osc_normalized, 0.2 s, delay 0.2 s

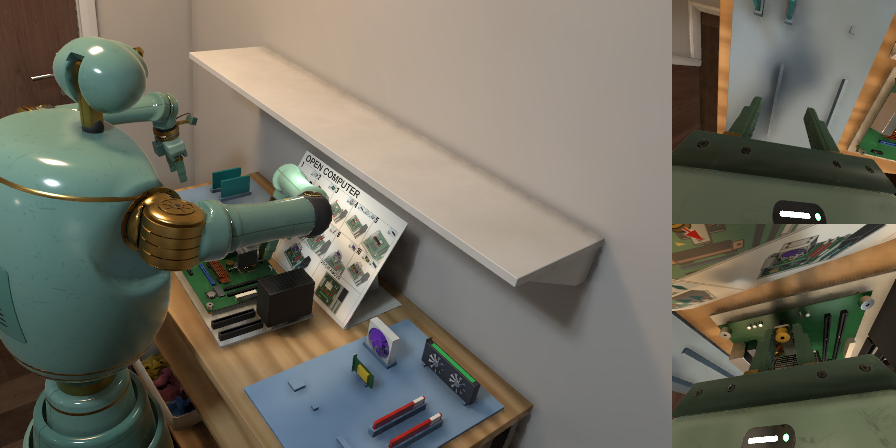R 493 -36 62, -28 9 -95, -29 -96 -1, 25. L 487 326 147, 20 -4 -98, -23 -97 0, 60. Base. Camera -404 -942 964, 68 51 -53, 66 -75 11

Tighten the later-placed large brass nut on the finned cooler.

[0.009, 0.036, 0.000, 0.000, 0.000, 0.000, 0.57, 0.000, 0.000, 0.000, 0.000, 0.000, 0.000, -0.08, 0.000, 0.000, -0.001]
